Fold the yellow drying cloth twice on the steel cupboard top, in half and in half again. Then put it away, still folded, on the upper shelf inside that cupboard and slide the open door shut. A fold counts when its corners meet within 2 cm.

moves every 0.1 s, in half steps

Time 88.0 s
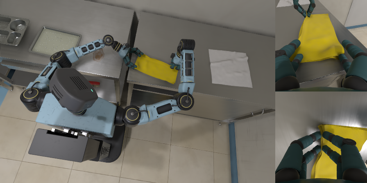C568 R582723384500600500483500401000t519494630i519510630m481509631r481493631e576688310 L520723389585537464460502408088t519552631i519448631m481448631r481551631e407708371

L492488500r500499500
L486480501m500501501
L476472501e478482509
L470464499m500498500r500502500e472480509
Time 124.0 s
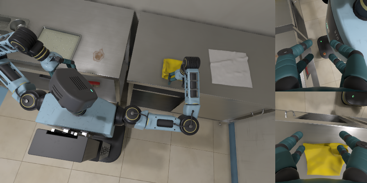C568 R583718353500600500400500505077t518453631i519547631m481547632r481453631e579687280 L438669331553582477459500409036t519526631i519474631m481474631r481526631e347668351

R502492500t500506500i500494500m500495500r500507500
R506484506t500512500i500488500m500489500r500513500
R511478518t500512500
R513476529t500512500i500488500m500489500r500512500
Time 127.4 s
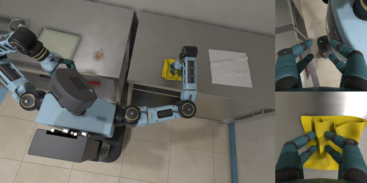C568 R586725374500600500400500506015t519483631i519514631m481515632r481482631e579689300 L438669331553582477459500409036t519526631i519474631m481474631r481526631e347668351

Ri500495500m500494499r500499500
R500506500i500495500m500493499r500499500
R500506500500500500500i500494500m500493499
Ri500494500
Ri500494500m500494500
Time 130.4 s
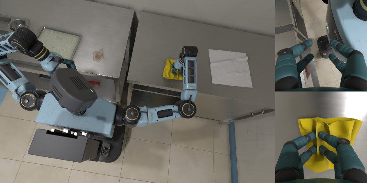C568 R586725374501600500400501506000t518484630i519501630m481501630r481484630e579689300 L438669331553582477459500409036t519526631i519474631m481474631r481526631e347668351

R498506498t500491501i500521501m500520501r500493500
Rt500486502i500529502m500528502r500486501
Rt500484502i500530501m500529501r500483501
Rt500487501i500520500m500524499r500484501
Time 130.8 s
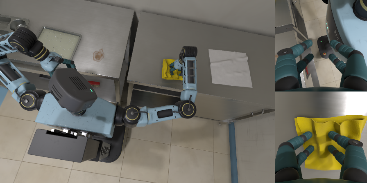C568 R585725374501600500400501506038t518472631i519526631m481527631r481473630e579689300 L438669331553582477459500409036t519526631i519474631m481474631r481526631e347668351

Rt500490500i500513499m500517498r500488500
Ri500508500m500511499r500491501
Rt500498500i500502500m500501500r500497500
Rt500508499i500488499m500486500r500512499
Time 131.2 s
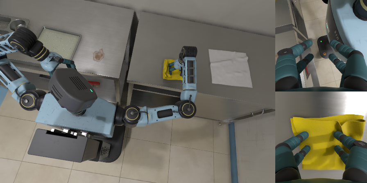C568 R585725374501600500400501506051t518466631i519533630m481538630r481466631e579689300 L438669331553582477459500409036t519526631i519474631m481474631r481526631e347668351

Rt500517497i500476495m500473496r500524495
Rt500523494i500467490m500466491r500533489
Rt500516496i500477493m500476493r500524492
Rt500508499i500491498m500490498r500510498
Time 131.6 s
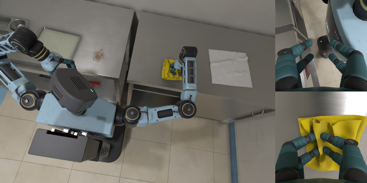C568 R586726374501600500400501506002t518487626i519505624m481510625r481493624e579689300 L438669331553582477459500409036t519526631i519474631m481474631r481526631e347668351

Rt500501502i500502503m500500502r500500503
Rt500499503i500505504m500503503r500497504
Ri500505504m500503503r500496504
Rt500498502i500505503m500503502r500496503
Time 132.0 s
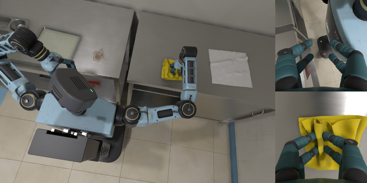C568 R586725374501600500400501506007t518487629i519510628m481513629r481490628e579689300 L438669331553582477459500409036t519526631i519474631m481474631r481526631e347668351

Rm500503502r500497502
Rr500497501
Rt500499501i500502501m500502501r500497501
Ri500502501m500502501
Rt500498501i500502501m500502501r500497501
hold
Ri500502501
Rr500498501
hold
Rt500497501i500503501m500503501r500497501
Rt500491501i500509501m500508501r500491501
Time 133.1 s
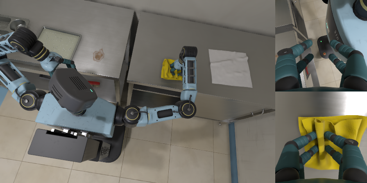C568 R586725374501600500400501506013t518485630i519514630m481516631r481486630e579689300 L438669331553582477459500409036t519526631i519474631m481474631r481526631e347668351

Rt500485501i500516501m500514501r500484501
Rt500484501i500517501m500515501r500483501
Rt500486500i500515500m500513500r500484500
Rt500490500i500512500m500510500r500487500
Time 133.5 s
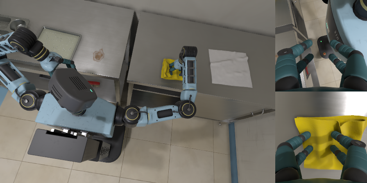C568 R585725374501600500400501506045t518469631i519530631m481531631r481471631e579689300 L437669331553582477459500409036t519526631i519474631m481474631r481526631e347668351

Rt500493500i500509499m500508499r500489500
Rt500495500
Rt500498500i500502500m500501500r500497501
Rt500505500i500492500m500491500r500508500
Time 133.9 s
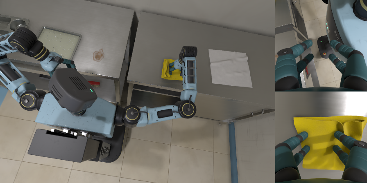C568 R585725374501600500400501506054t518465631i519535630m481535631r481465631e579689300 L438669331553582477459500409036t519526631i519474631m481474631r481526631e347668351

Rt500512499i500483498m500482498r500517498
Rt500517497i500475494m500475494r500526494
Ri500481495m500481495r500520495
Rt500508499i500490498m500490498r500510498
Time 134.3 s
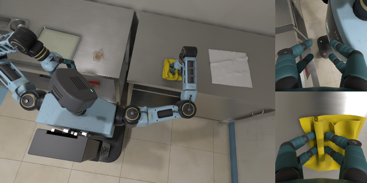C568 R586725374501600500400501506015t518481628i519513626m481513627r481488627e579689300 L438669331553582477459500409036t519526631i519474631m481474631r481526631e347668351

Rt500503501i500499502m500499502r500501502
Rt500500502i500503503m500503503r500497503
hold
Rt500500501i500503502
Rm500502501r500498501
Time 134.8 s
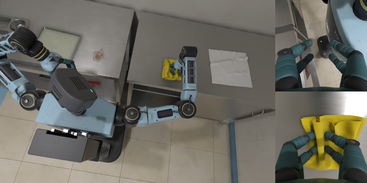C568 R586725374501600500400501506016t518482630i519514629m481514629r481486629e579689300 L438669331553582477459500409036t519526631i519474631m481474631r481526631e347668351

Rt500500501i500502501m500502501r500497501
Ri500502501m500502501
hold
R500500500
R500498500
R500496500
R498494498r500498501
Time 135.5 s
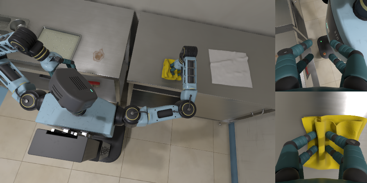C568 R586725374501600500400501506017t518483631i519516630m481516630r481484630e579689300 L438669331553582477459500409036t519526631i519474631m481474631r481526631e347668351

R498494498
R498494498t500499500
hold
hold
hold
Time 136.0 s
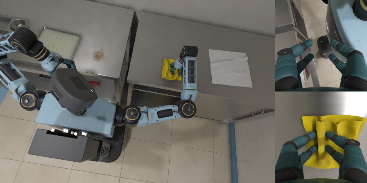C568 R586724374500600500400500506019t518482631i519517630m481516630r481483630e579689300 L438669331553582477459500409036t519526631i519474631m481474631r481526631e347668351

hold
Rt500499501i500502501m500502501r500498501
R498496498t500496501i500505501m500505501r500496501
Rt500495500i500506500m500507500r500494500
Ri500505500m500506500r500495500
hold
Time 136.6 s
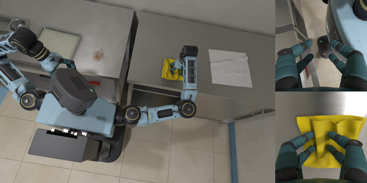C568 R586724374500600500400500506029t518477631i519522631m481523631r481477631e579688300 L438669331553582477459500409036t519526631i519474631m481474631r481526631e347668351

Ri500502500
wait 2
R498502498
R498504498
R498506498
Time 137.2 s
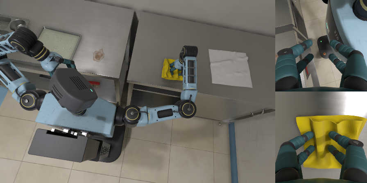C568 R586724374500600500400500506031t518477631i519524631m481524631r481477631e579689300 L438669331553582477459500409036t519526631i519474631m481474631r481526631e347668351

R498506498
R498506498
R498506498
hold
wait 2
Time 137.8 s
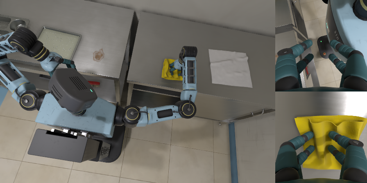C568 R586725374501600500400501506031t518476631i519523631m481524631r481476631e579689300 L438669331553582477459500409036t519526631i519474631m481474631r481526631e347668351

R498504498t500486500i500514500m500514500r500486500
R494504498t500483500i500517500m500516500r500483500
R492504498t500483500i500517500m500517500r500482500
R492504498t500489499i500513499m500512499r500486499
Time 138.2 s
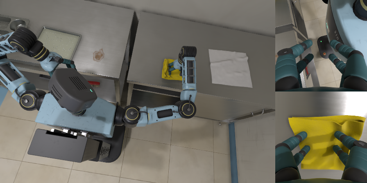C568 R585725374501600500400501506060t518461631i519537631m481537631r481464631e579689300 L437669331553582477459500409036t519526631i519474631m481474631r481526631e347668351

R492502498m500508499
R492502498t500498500i500502500m500502500r500498500
R492502498t500509501i500487500m500487500r500513500
R492502498t500518499i500474497m500474497r500526497
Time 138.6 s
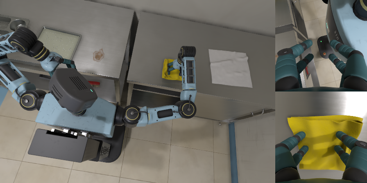C568 R584725374501600500400501506057t518462631i519536631m481536631r481465630e579689300 L438669331553582477459500409036t519526631i519474631m481474631r481526631e347668351

R492502498t500525496i500465492m500465492r500535492
R492502500i500474493m500474493r500527493
Rt500511498i500487497m500488497r500514497
Rt500504501i500499502m500499502r500502502
